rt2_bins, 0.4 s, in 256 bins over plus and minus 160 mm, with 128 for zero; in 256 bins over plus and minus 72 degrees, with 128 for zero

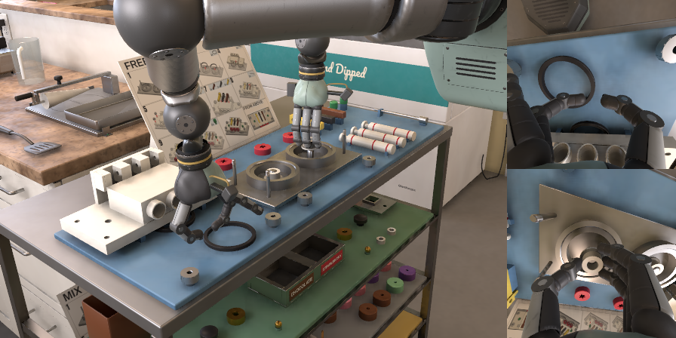R 490 -75 78, -1 4 -100, -34 94 4, 27, tips 0 -22 145, 23 17 146, 0 23 147, -23 18 146. L 421 339 40, -2 -10 -100, 18 98 -10, 20, tips 0 22 129, 23 -102 130, 0 -16 130, -23 -102 130. Base. Camera -231 934 566, 61 -68 -42, -75 -66 -4

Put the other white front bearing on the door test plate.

0 128 128 128 128 128 128 230 128 128 128 128 128 128 128 128 128 128 128 128 129 127 128 128 128 128 212 128 128 128 128 127 128 128 126 129 128 127 128 128 128 128
